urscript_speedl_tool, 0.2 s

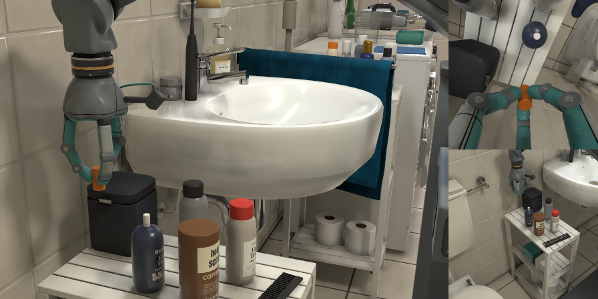R -189 282 776, -1 100 0, -52 0 -85, 12, tips 0 -11 146, 13 7 146, -13 8 147. Camera 1125, 0 30 95, 100 -1 0

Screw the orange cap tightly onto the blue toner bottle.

speedl(in_tool([0.090, -0.004, 0.000, -0.01, 0.01, -1.72]), a=5)
rq_move(255)
set_thumb([0.000, 0.000, 0.000])
set_index([0.000, 0.000, 0.000])
set_middle([0.000, 0.000, 0.000])
